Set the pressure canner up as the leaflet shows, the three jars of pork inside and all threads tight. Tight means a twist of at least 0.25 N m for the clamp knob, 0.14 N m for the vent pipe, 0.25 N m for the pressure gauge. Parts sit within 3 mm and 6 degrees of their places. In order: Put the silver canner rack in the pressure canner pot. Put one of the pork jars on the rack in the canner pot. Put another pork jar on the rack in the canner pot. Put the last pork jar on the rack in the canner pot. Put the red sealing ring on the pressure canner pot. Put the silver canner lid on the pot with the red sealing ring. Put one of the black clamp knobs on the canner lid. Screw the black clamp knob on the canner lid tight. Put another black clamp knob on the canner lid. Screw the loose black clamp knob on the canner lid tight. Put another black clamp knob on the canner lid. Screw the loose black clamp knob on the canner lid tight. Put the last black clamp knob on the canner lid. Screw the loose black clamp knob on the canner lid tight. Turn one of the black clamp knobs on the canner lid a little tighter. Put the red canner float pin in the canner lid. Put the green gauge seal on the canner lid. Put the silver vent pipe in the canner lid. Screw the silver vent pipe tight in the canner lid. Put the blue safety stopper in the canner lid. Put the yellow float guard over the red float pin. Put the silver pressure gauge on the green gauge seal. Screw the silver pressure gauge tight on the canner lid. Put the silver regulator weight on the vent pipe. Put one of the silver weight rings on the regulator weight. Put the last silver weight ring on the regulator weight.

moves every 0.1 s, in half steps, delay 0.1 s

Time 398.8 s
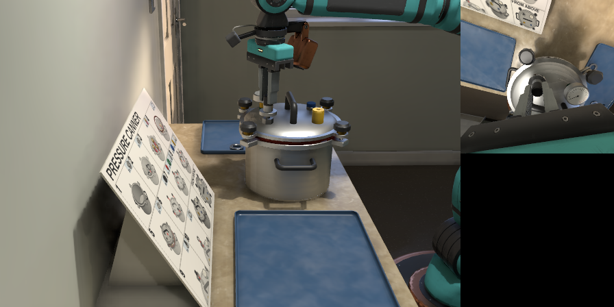C524 R522589522500600500449500586021

hold
R502500501500500500515
R502500501500500500512
hold
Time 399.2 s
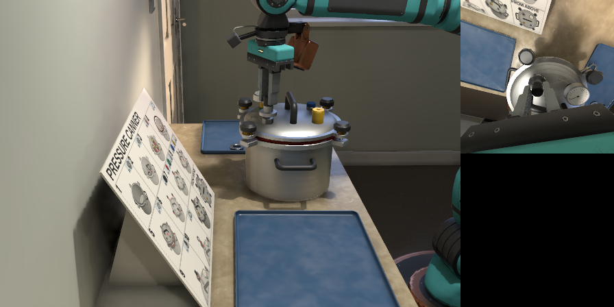C524 R522589522500600500449500586034

hold
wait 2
R503476499
R502452501500498500500
R500420504500494500500
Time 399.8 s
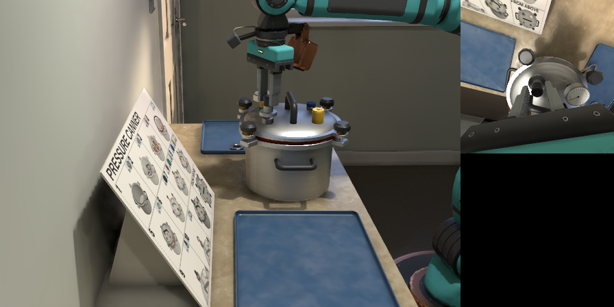C524 R522588522500600500449500586033

R497404512500488500519
R491410534500482500500
R486430560500478500500
R480466592500474500500
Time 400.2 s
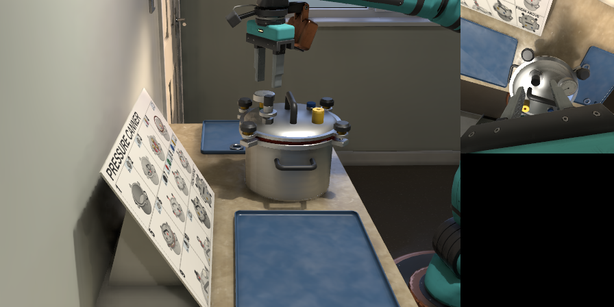C524 R522575524500600500444500583052

R475498619500470500500
R470528633500466500500
R467548638500464500500
R467562639500464500500
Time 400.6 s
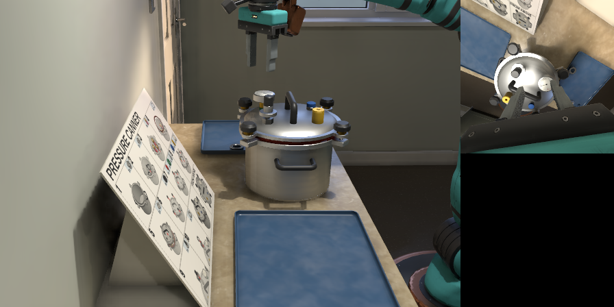C524 R517575541500600499432500573052

R468572637501464501500
R469578632503464500500
R471584624503464500500
R473592613503464500500
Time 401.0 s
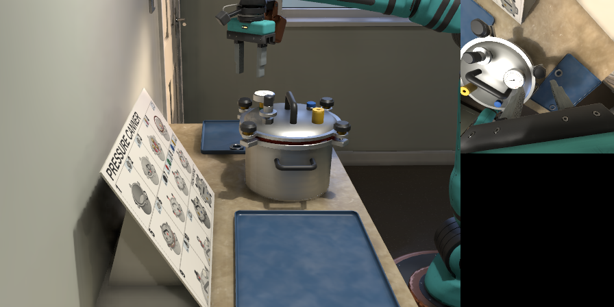C524 R512585561500600499419501559052

R475602607503464501500
R478616594501464502500
R483628580501464502500
R488640562501464502500
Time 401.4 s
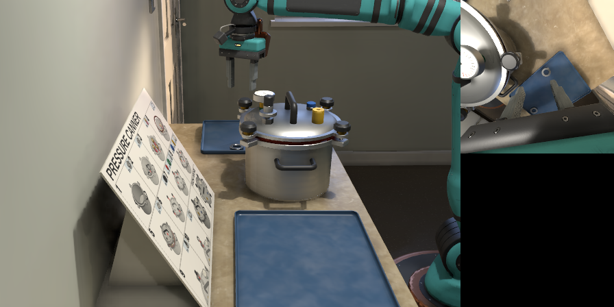C524 R508601577500600499410500543052

R494648546503466501500
R496646527503474501500
R499634515502482499500
R501608504
